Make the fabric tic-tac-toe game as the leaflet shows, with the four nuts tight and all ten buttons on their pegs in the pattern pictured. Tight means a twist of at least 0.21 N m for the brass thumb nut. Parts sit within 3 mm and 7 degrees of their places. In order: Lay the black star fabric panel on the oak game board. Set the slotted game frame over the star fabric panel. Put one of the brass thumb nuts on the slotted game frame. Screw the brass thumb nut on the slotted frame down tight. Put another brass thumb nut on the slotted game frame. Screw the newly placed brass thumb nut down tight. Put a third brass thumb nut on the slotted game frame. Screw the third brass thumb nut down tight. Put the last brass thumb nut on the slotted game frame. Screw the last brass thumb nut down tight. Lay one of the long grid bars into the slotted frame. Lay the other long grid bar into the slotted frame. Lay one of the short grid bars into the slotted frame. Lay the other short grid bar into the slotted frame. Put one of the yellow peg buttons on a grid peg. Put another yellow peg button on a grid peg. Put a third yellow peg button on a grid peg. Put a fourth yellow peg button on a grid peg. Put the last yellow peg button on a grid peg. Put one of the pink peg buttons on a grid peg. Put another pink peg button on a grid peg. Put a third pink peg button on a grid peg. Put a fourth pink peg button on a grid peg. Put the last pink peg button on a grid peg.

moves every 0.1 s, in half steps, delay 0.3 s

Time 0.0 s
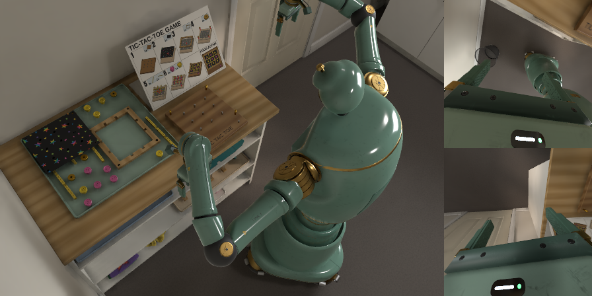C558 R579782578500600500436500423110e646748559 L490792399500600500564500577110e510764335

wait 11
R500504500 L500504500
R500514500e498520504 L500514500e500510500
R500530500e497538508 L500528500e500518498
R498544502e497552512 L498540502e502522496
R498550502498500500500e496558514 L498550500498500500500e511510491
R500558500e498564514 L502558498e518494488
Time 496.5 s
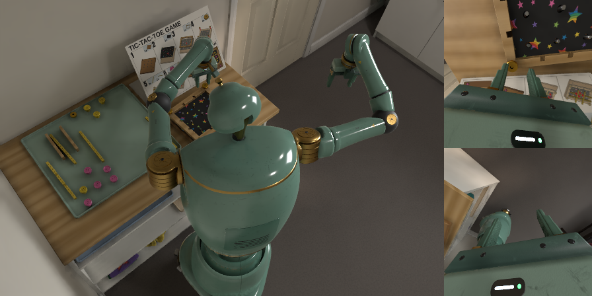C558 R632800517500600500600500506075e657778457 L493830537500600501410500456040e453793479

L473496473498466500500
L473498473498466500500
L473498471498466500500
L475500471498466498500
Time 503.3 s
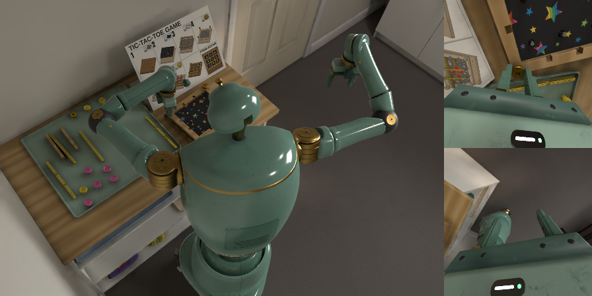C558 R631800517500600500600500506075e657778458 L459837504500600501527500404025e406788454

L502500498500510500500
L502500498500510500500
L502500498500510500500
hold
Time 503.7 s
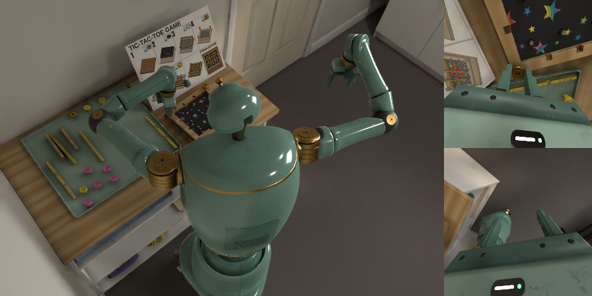C558 R631800517500600500600500506075e657778458 L459837504500600501524500403025e406788454

L502500498500508500500
hold
hold
hold
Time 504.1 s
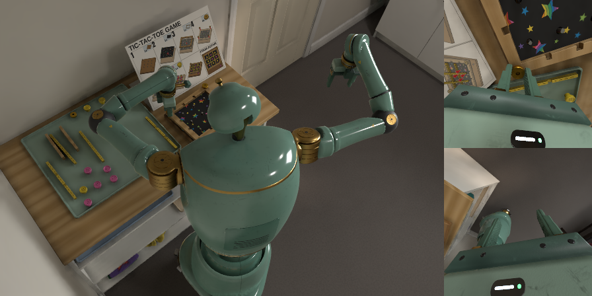C558 R631800517500600500600500506075e657778458 L459837504500600500521500402025e407789454

hold
hold
hold
hold
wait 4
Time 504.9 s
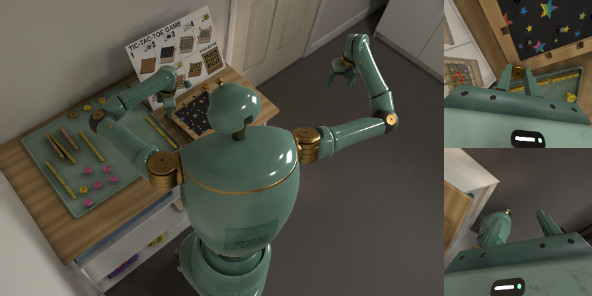C558 R631800517500600500600500506075e657778458 L460837504500600500519500402025e407789455

hold
L500498498500500500500
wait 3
L500498500500500500515
L500498500500500500511
hold
L500500498
hold
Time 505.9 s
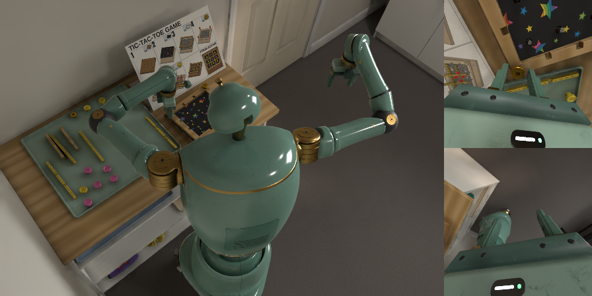C558 R631800517500600500600500506075e657778458 L460837504500600500519500402040e407789455

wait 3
L498490500
L498480498500496500500
L498474498500492500500
L498476496500490500500
L493478493502486500500
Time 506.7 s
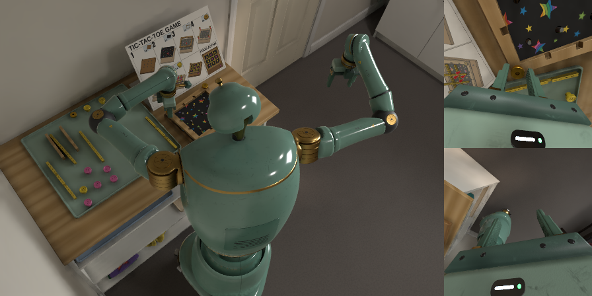C558 R631800517500600500600500506075e657778458 L459836504500600500519500402036e407788455

L487480488502482500500
L476486483502476500500
L464492480502470500500
L457496475502468500500
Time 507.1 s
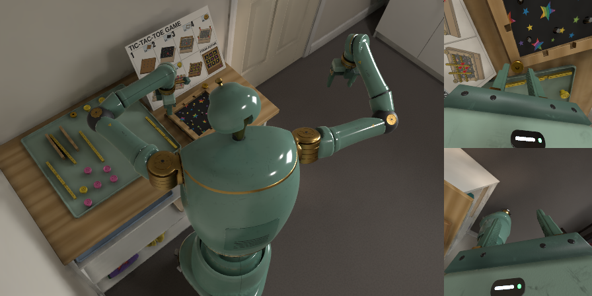C558 R632800517500600500600500506075e657778458 L459831503499600501526501404036e406784454

L453498472502466500500
L449498472502466500500
L445498471502464500500
L447498470502464500500
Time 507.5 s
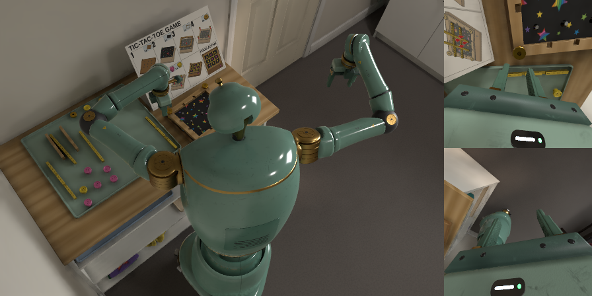C558 R631800517500600500600500506075e657778458 L452829499499600503545503411036e401782447

L449498470502466500500
L449498470502466500500
L449500472502466500500
L448500476502466500500
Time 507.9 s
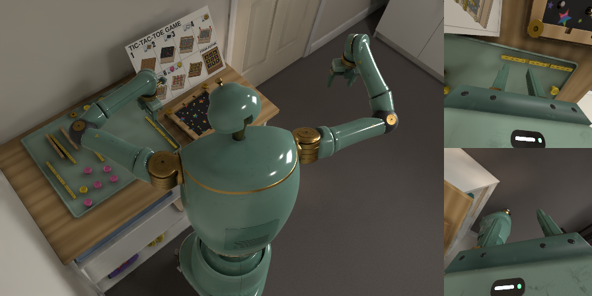C558 R631800517500600500600500506075e657778458 L441829493498600504567504426036e394781436

L446498482502464500500
L445498486502464502500
L445500488502466502500
L441500491502466500500
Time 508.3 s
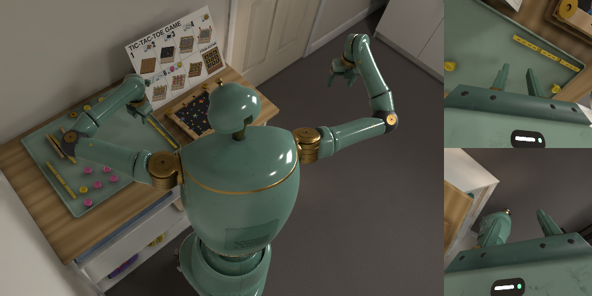C558 R631800517500600500600500506075e657778458 L430829487497600505583505445036e390780425

L436500495504464498500
L430502498504464500500
L423504501504466500500
L421504507504466498500
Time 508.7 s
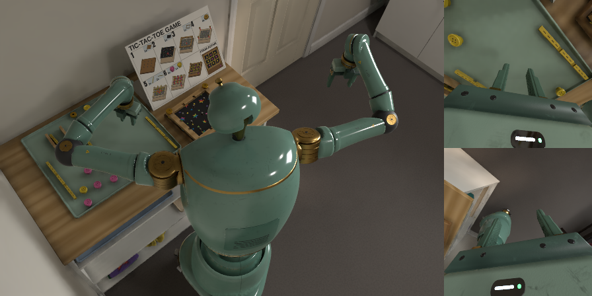C558 R631800517500600500600500506075e657778458 L418829484495600506595506468036e388780417

L420504513504466498500
L419504521504466500500
L418504527504466500500
L420502527506464501500
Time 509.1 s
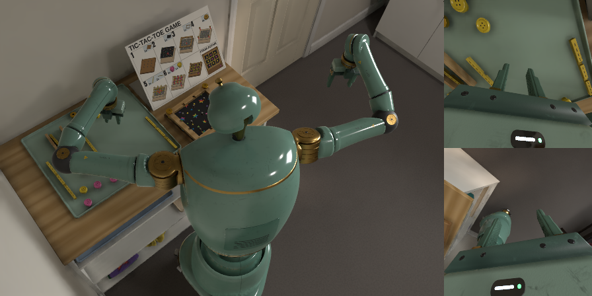C558 R631800517500600500600500506075e657778458 L402830485495600507600506493036e387781411

L422500527506464499500
L425500525506466499500
L427502526504466500500
L431502524504468500500
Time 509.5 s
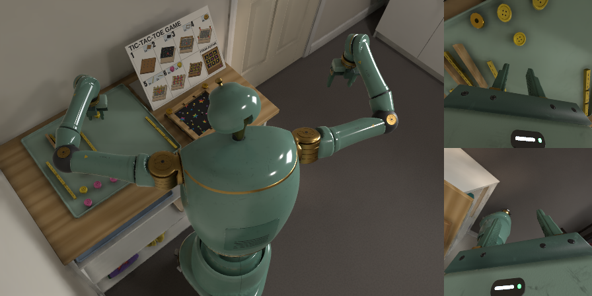C558 R631800517500600500600500506075e657778458 L385831490493599509598505519036e388781413

L437504521504472500500
L452510518504478500500
L464516518504482502500
L474522519504488502500
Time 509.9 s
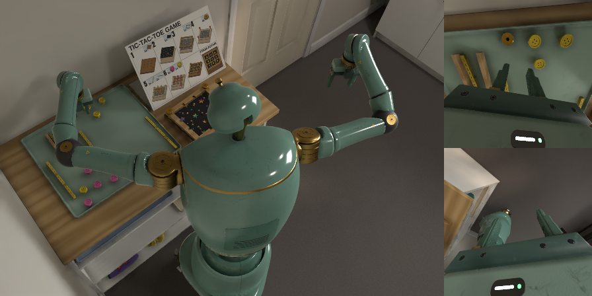C558 R631800517500600500600500506075e657778458 L369831495493599509590503543036e389782419

L478528518502492500500
L484526516502494500500
L491518511
L497508506502498502500
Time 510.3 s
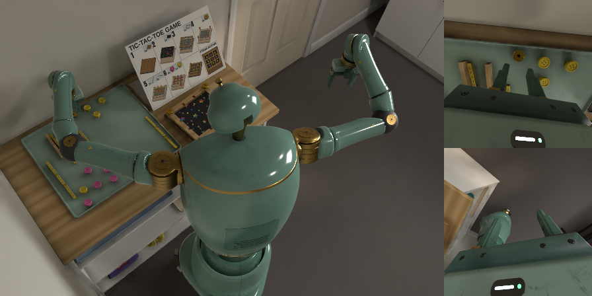C558 R631800517500600500600500506075e657778458 L361835498491599510583502555036e390783424

hold
hold
hold
hold
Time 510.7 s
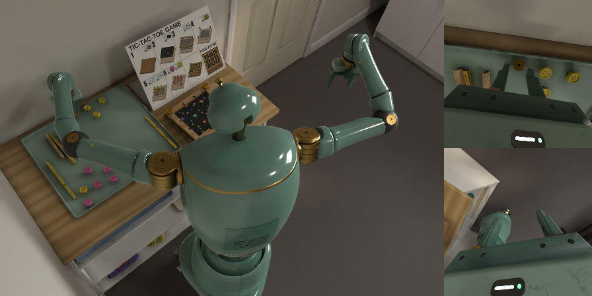C558 R631800517500600500600500506075e657778458 L358839501491599511582502558036e391785428

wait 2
L500502500
L500506502
L500508504
L500510504
L500510502
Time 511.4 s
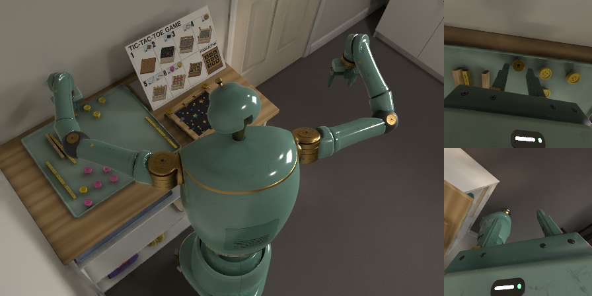C558 R631800517500600500600500506075e657778458 L358840501490599511581502558036e391785428

L498510502
L498510500
L500510500
L502508500
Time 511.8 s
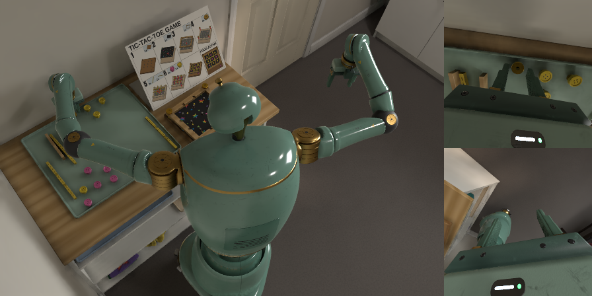C558 R631800517500600500600500506075e657778458 L358842502490599511582502558036e392786429

L502510500
L500510498
hold
hold
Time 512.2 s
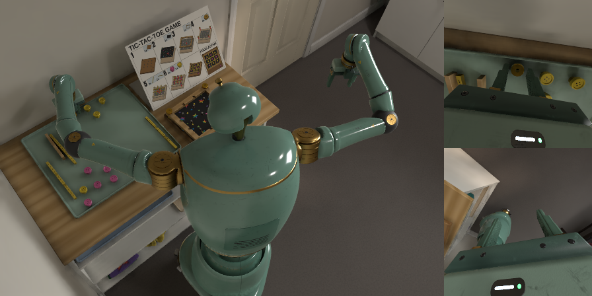C558 R631800517500600500600500506075e657778458 L358844502490599511581502558036e392786429

hold
hold
L500500500
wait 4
L500500498500500498495
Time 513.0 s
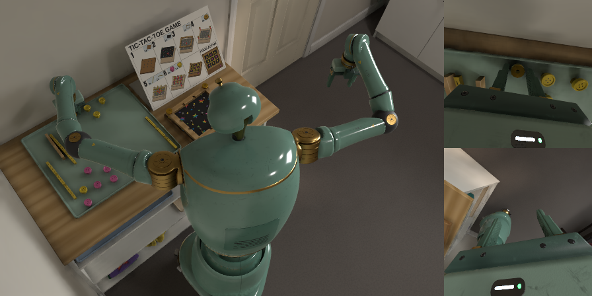C558 R631800517500600500600500506075e657778458 L358845502490599511581502558036e392787429

L500502498
L500500500500500500495
hold
L500498500500500500495
hold
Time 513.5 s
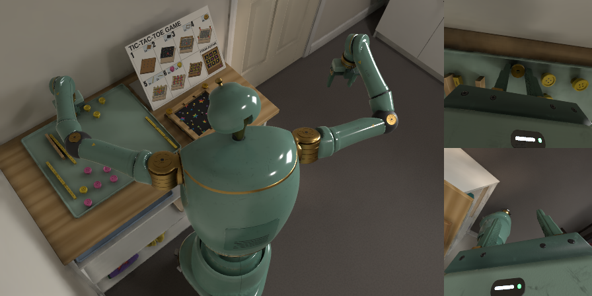C558 R631800517500600500600500506075e657778458 L358846502491599511582501558027e392787429

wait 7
L502490498
L502482498
L502472496
L505466495
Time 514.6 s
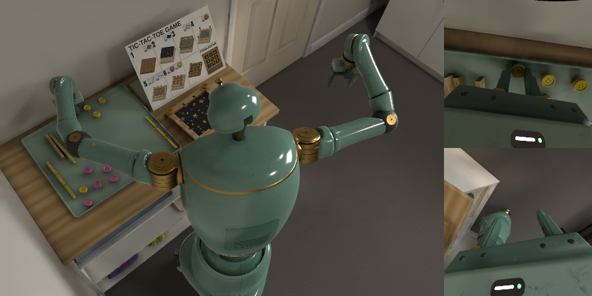C558 R631800517500600500600500506075e657778458 L358846502491599511582501558027e392787430

L507458491e495478487
L514452487e494476483
L530454485500502500500e491480475
L548464485498506500500
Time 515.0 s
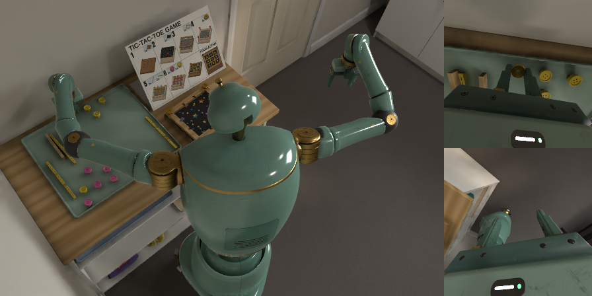C558 R631800517500600500600500506075e657778458 L358841501491599511581501558027e391785428

L570478484498508500500
L587486482500510498500
L597490477500510498500
L602490476498512498500
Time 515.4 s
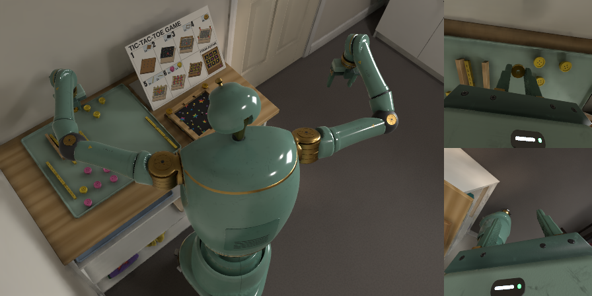C558 R631800517500600500600500506075e657778458 L364832499490599511583502556027e390781423

L604494476498512498500
L605496478498512498500
L603494480498512498500
L603490482500512498500
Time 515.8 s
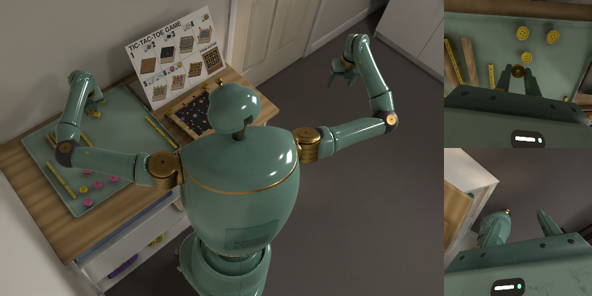C558 R631800517500600500600500506075e657778458 L384829495491599512587502550027e388781416

L605494482500512500500
L605498480498512500500
L605500478498512498500
L604498476500512498500e506488531
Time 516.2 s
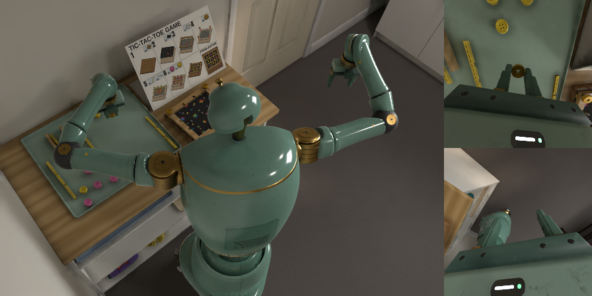C558 R631800517500600500600500506075e657778458 L405828491492599513590502543027e388780415

L602496476500512498500
L602496476498512498500
L602496476498512498500
L599494477500512500500
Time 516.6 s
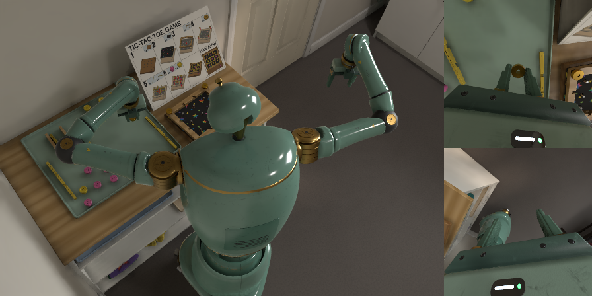C558 R631800517500600500600500506075e657778458 L427828487493599513594502535027e389779420

L599496477500512500500
L599502477498512498500
L602504474498512498500
L602502470500512498500
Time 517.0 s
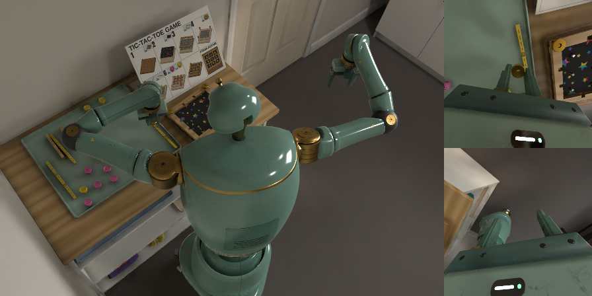C558 R631800517500600500600500506075e657779458 L448827482494599514596502527027e393776432

L600502467500512498500
L594502471500510498500
L581502477500510498500e567490564
L567502482500508498500e558496551
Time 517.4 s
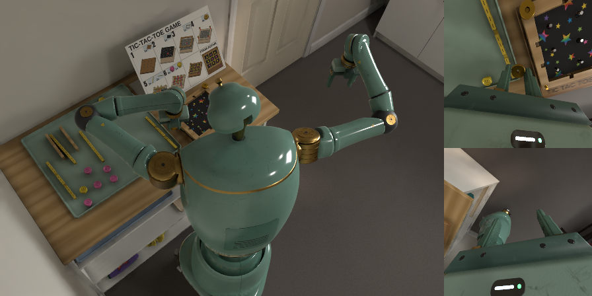C558 R631800517500600500600500506075e657779458 L469828477495599514598502519027e402772449

L550502488500506498500e546498538
L535504492e533500526
L523504495500504500500
L513506495500502500500
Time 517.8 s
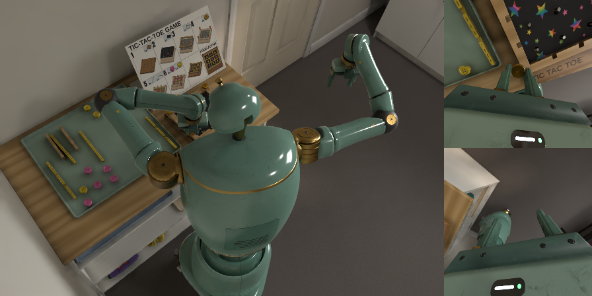C558 R631800517500600500600500506075e657778458 L486828472497599514599502512027e416769463

L506510497
L502512498
L500512500
L498510500
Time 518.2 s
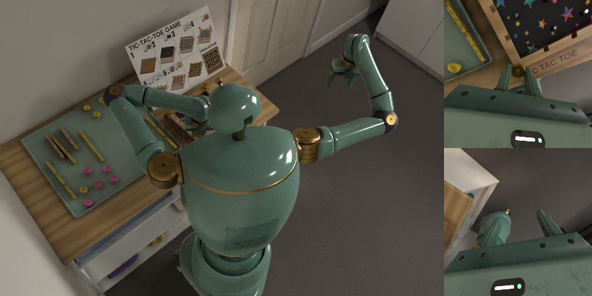C558 R632800517500600500600500506075e657779458 L491829471497599514600502510027e421769467

L498506498
L500502498
hold
hold
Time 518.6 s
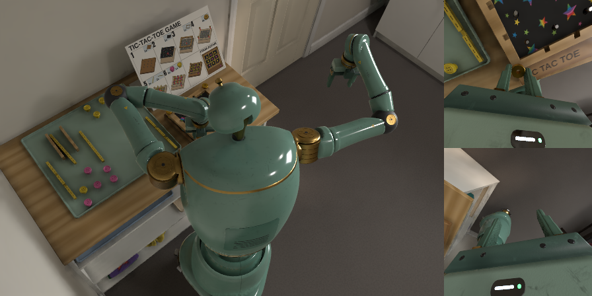C558 R631800517500600500600500506075e657779458 L492832471497599514600502510027e421771467

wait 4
L498500500
L498502500
L498504500
hold
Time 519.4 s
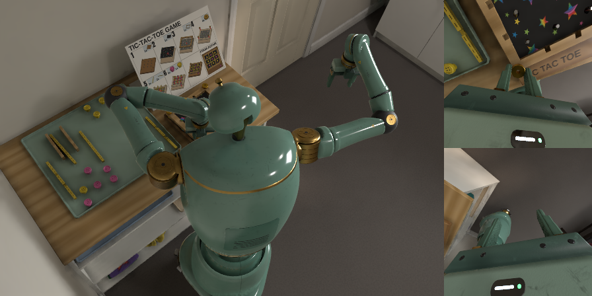C558 R631800517500600500600500506075e657779458 L492832471497599514600502510027e421771468

L500502500
L500504500
hold
L500498498
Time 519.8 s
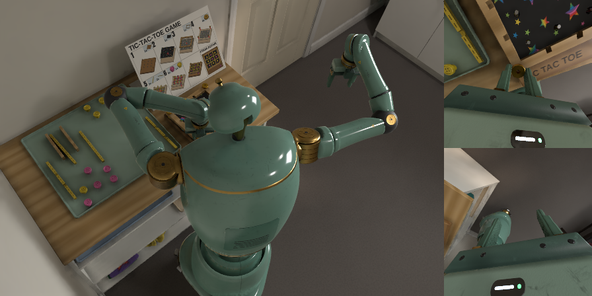C558 R631800517500600500600500506075e657779458 L491833471497599514600502510027e421772467

hold
hold
hold
L500500500
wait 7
L500498498
hold
hold
L498500498
hold
L500500498
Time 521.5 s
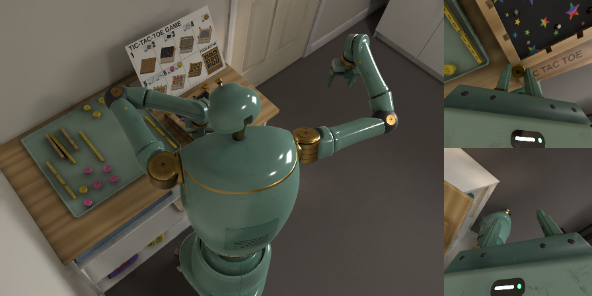C558 R631800517500600500600500506075e657779458 L492833471497599514600502510027e421772468

L500502498
hold
L500502500
L500504500
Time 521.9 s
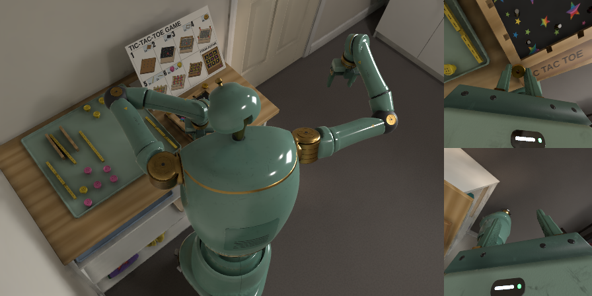C558 R631800517500600500600500506075e657779458 L491834471497599514600502510027e421772467

hold
L500502498
L500502498
L500504500
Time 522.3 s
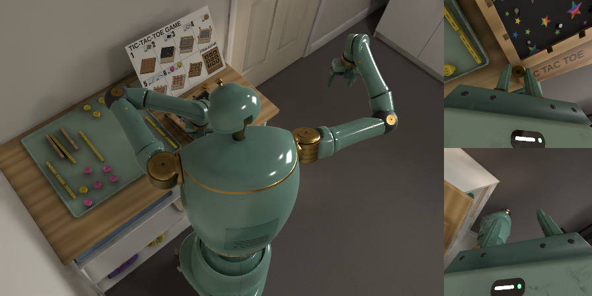C558 R631800517500600500600500506075e657779458 L491835471497599514600502510027e421773468

hold
L500498500
hold
hold
hold
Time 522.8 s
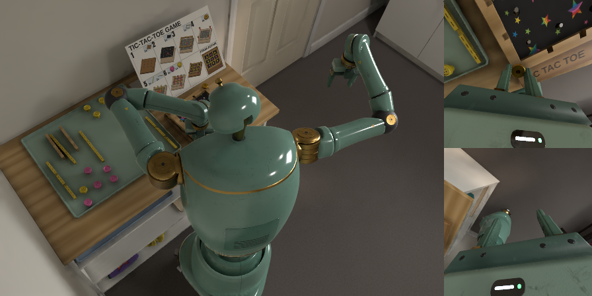C558 R631800517500600500600500506075e657779458 L492835471497599514600502510027e421773468

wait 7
L500498500500500500514
L500498500500500500510
hold
L500500498
hold
hold
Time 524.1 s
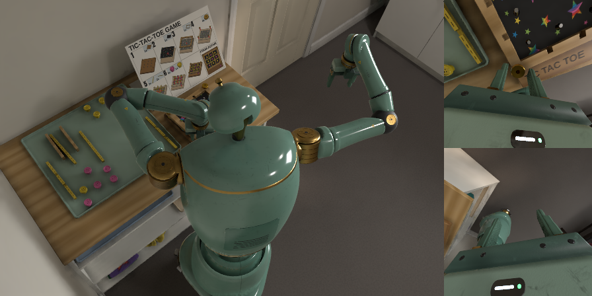C558 R631800517500600500600500506075e657779458 L492835471497599514600502510036e421773468

hold
L500500498498500500500
L502500498494500499500
L502500500490500497500
L500502500488500497500
L498504500488500497500
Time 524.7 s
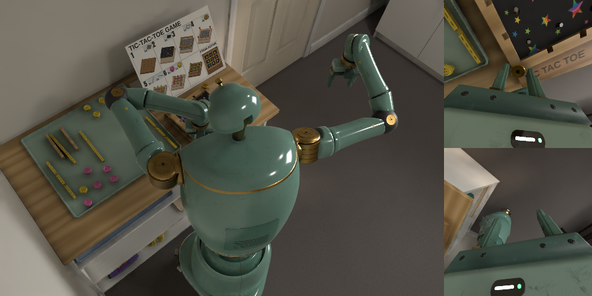C558 R631800517500600500600500506075e657779458 L492835471497599513600502510037e421773468

L500502500488500499500
L500502500490500499500
L500502500494500499500
L498500500
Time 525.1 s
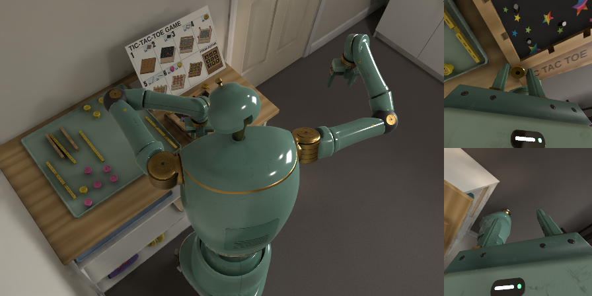C558 R631800517500600500600500506075e657779458 L492836471499600504600500510037e420775467

L498498500498500500500
hold
L500500498
hold
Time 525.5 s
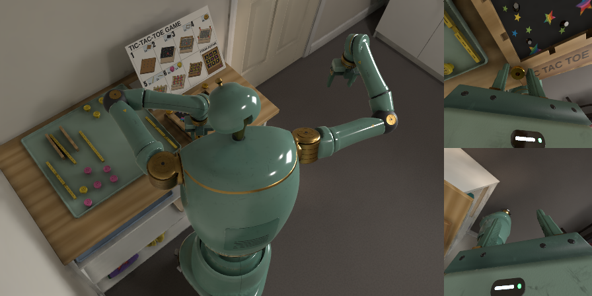C558 R631800517500600500600500506075e657779458 L492836471500600500600500510037e420776467

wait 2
L500498500500500500496
hold
L500500500502500500496
L500500498502500500496
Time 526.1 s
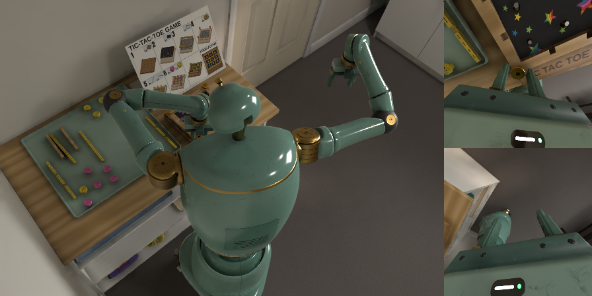C558 R631800517500600500600500506075e657779458 L492836471500600500600500510037e419776467

L500500498500500500496
L500498500500500500496
hold
hold
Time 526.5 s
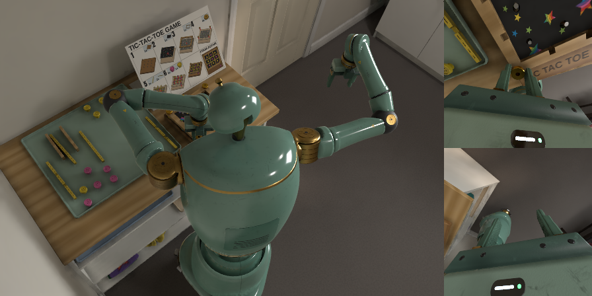C558 R631800517500600500600500506075e657779458 L492836471500600500600500510029e420776467

L500498500500500500496
hold
hold
hold
hold
hold
hold
L500498498
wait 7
L500498498500508500500
L500498498500520500500
L500498498500528500500
L500498498500532500500
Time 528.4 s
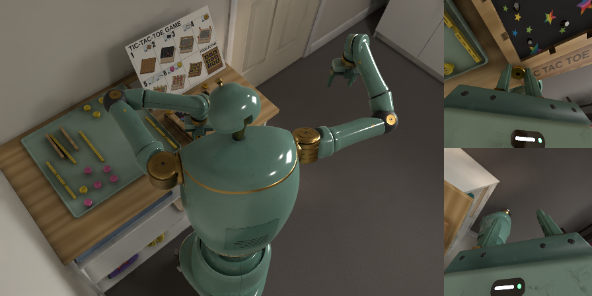C558 R631800517500600500600500506075e657779458 L492836471500600500600500510027e420775467

L500498498500532500500
L500498498500532500500
L500498498500532500500
L500498498500532500500
